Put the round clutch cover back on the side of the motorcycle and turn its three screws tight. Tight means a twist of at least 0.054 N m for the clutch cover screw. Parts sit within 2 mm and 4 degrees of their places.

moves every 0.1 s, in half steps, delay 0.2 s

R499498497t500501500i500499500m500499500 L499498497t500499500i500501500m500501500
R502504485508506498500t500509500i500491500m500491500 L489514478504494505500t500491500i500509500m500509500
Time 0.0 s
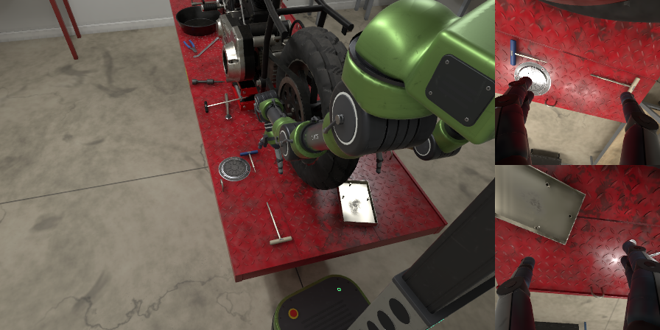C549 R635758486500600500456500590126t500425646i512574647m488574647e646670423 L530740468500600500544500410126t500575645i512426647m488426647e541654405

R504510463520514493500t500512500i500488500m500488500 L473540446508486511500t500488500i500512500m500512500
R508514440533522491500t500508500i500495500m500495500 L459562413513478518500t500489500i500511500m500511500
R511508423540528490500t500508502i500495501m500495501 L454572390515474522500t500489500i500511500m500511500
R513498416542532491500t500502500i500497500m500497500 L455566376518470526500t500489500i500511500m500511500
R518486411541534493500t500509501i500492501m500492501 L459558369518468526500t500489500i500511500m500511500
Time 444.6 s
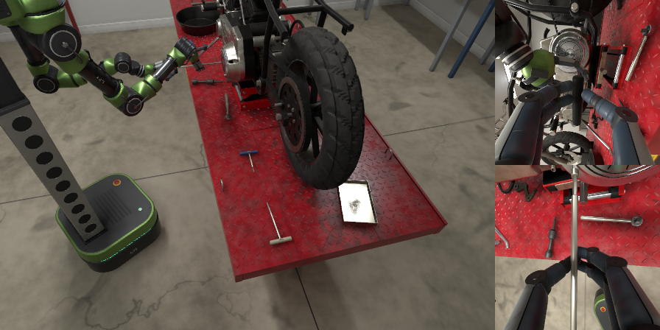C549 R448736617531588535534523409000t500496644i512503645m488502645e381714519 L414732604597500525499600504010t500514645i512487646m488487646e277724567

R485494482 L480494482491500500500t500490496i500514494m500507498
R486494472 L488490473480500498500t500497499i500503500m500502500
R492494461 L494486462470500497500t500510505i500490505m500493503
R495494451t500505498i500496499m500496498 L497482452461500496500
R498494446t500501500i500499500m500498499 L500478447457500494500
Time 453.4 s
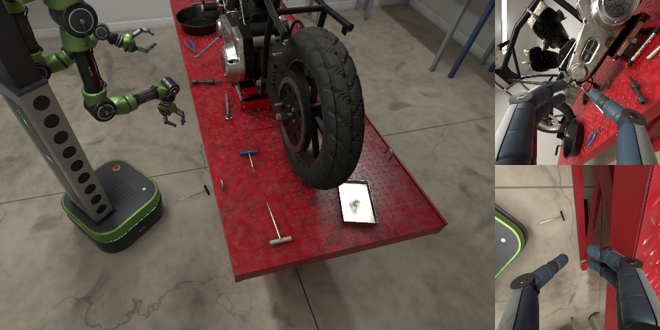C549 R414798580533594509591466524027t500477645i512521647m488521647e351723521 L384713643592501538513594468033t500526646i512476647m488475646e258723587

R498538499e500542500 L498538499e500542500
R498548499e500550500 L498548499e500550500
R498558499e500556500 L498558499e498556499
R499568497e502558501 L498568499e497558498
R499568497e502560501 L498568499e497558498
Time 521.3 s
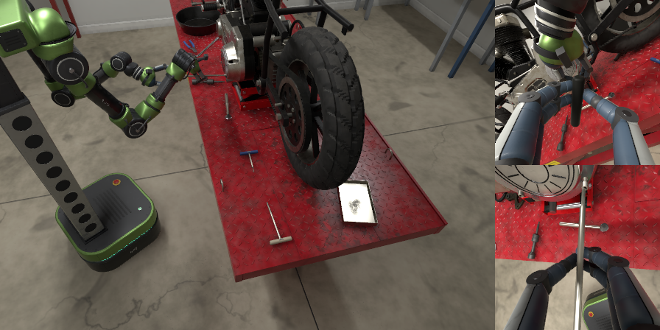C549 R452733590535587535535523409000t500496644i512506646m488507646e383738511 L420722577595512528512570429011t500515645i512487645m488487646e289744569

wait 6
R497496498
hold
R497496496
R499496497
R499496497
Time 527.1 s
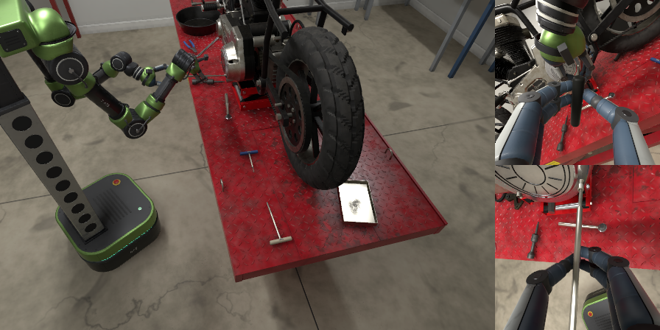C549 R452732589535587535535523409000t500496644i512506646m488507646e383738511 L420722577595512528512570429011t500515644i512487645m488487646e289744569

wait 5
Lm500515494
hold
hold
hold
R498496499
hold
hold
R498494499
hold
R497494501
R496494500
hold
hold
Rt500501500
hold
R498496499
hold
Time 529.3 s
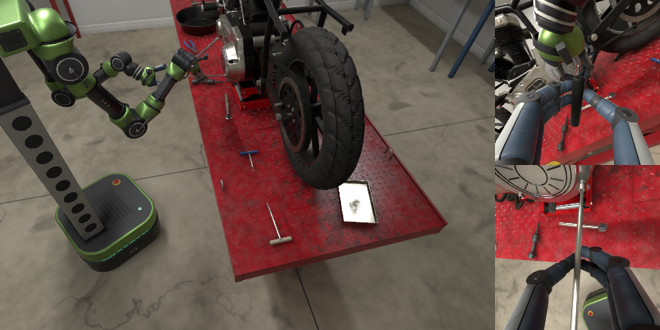C549 R452731589534587535535523409000t500496645i512508647m488507646e383738511 L420722577595512528512570429011t500515644i512487645m488487646e289744569

hold
L500500500509502500500
R498494499 L499500497517502503500
L499502497522502506500
L499502497524502506500
R498496499 L499502497524502506500
L499502497525502505500
L499502497527504506500
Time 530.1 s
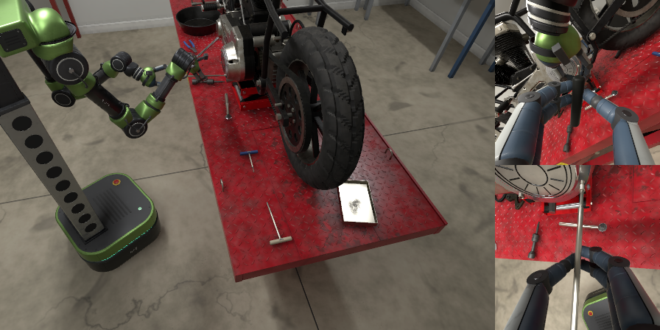C549 R452731589534587535535523409000t500496645i512508647m488507646e383737511 L421723577595512528509576436011t500515644i512487645m488487646e290744569

L499502497527504506500
L499502497527504506500
R498496499 L499504497527502506500
L497504496527502506500
L497502498526502507500
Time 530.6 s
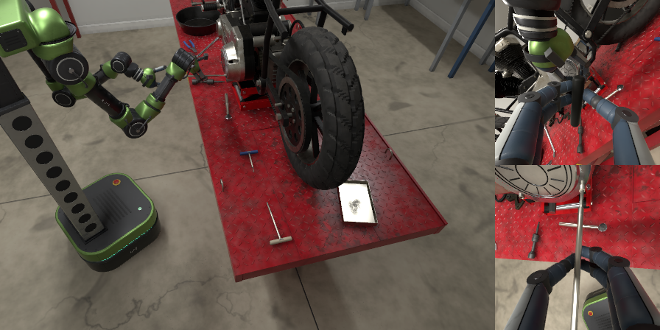C549 R452731589534587535535523409000t500496645i512508647m488507646e383737511 L421723577595511528504587451011t500515644i512487645m488487646e291744568

L497502498524502506500
L497502498524502506500
L497502498525502505500
L498502499525502505500
L498502499519502504500
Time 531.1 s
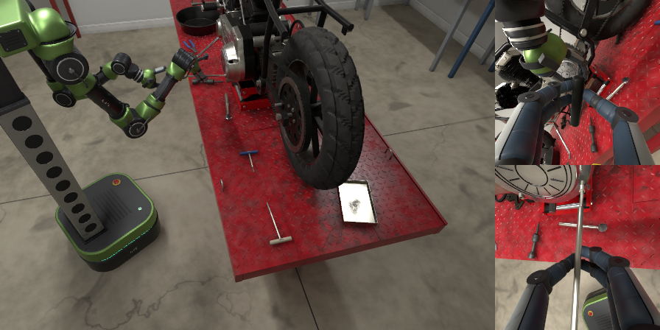C549 R452731589534587535535523409000t500496645i512508647m488507646e383737511 L421724577595510528500593465011t500515644i512487645m488487646e292744568

hold
hold
hold
hold
hold
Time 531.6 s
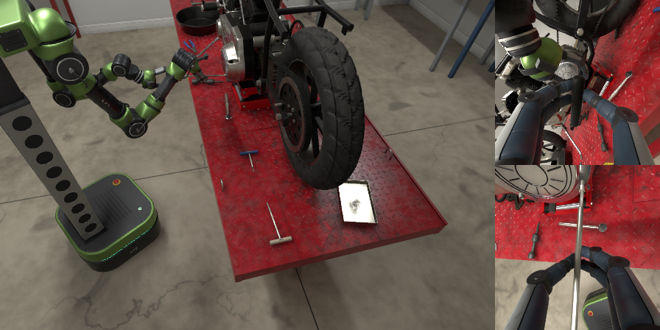C549 R452731589534587535535523409000t500496645i512508647m488507646e383737511 L421724576595510528498597475011t500515644i512487645m488487646e292744567

hold
L498500499508500502500
L498502499516502504500
L498502499522502506500
L498502499524502506500
L498502499525502505500
L498502499525504505500
Ri500496498 L498502499527504506500
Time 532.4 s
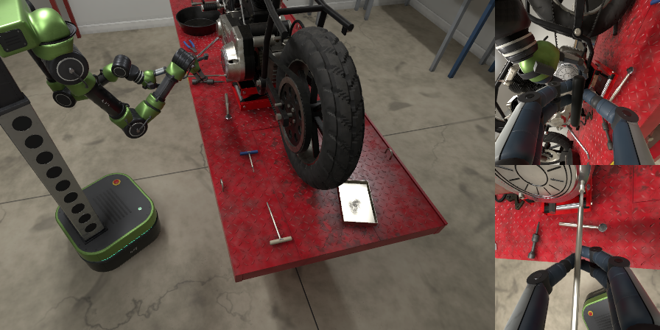C549 R452731589534587535535523409000t500496645i512508647m488507646e383737511 L421725576595510528494599486011t500515644i512487645m488487646e293744567

L498502499527504506500
L500502500527502506500
L500504500526502507500
L499504502524502506500
L499504502524502506500
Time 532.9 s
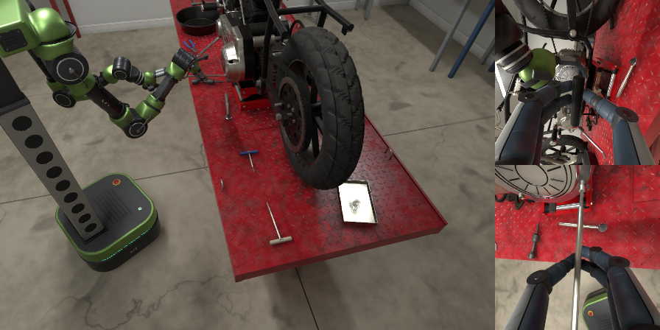C549 R452731589534587535535523409000t500496645i512508647m488507646e383737511 L421726576596509528491600501011t500514644i512487645m488487646e293744567

L499502502525502505500
L499502502527502506500
L499502502527502506500
L499504502525502505500
L500502500519502504500
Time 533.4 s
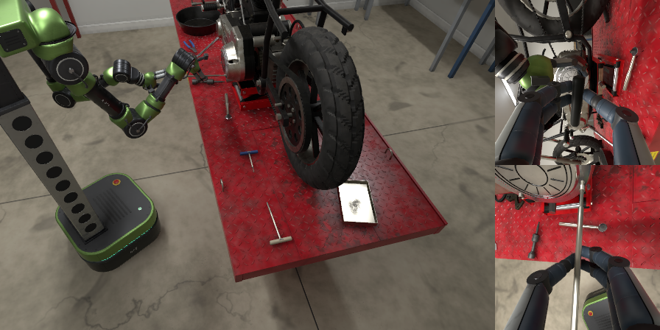C549 R452731589534587535535523409000t500496645i512508647m488507646e383737511 L421726576596508528487598518011t500514644i512487645m488487646e293743566

L498502499
hold
hold
hold
hold
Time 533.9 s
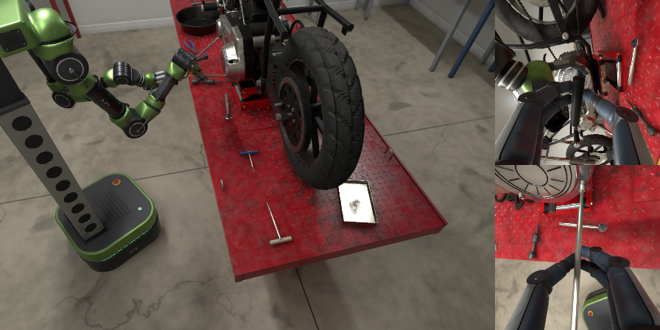C549 R452731589534587535535523409000t500496645i512508647m488507646e383737511 L421727576596507528484594529011t500514644i512487645m488487646e293744566

hold
R497498498 L500502500
R496500500 L500506500499500497500
R496504500 L500510500500500496500
R496506500 L498510499501500494500
R498506499 L498510499
R497506498t500502499i500497499m500498499 L498510499501500494500
R498506499 L500508500501500494500
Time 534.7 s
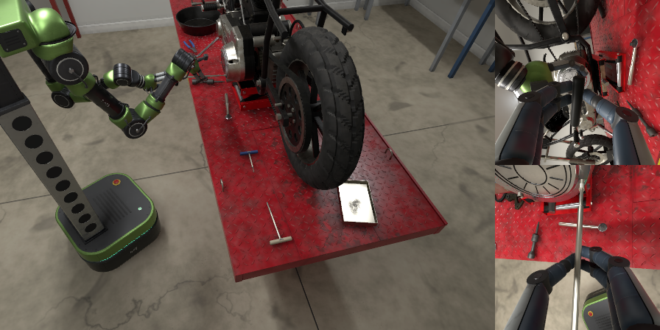C549 R452732589535587535535523409000t500496645i512508647m488507646e383738511 L421728576596506528486595529011t500515644i512487645m488487646e292744566

R496504500 L500510500501500494500
R496504500 L500510500503500495500
R496504500 L498510499503500495500
R498504499 L498510499503500495500
R498504499 L500508500501500494500
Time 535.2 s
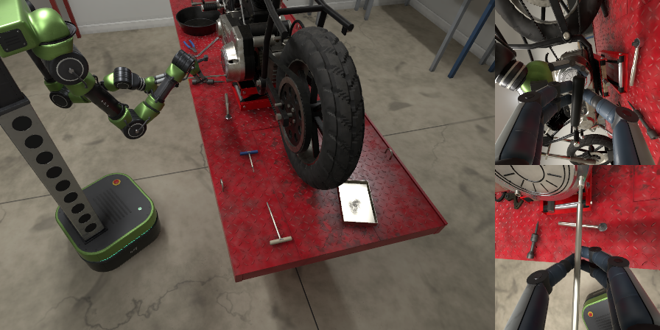C549 R452733589535587535535523409000t500496645i512507646m488507646e382738510 L421731576596502528489595530011t500515644i512487645m488487646e289744566

hold
hold
L497500501
hold
hold
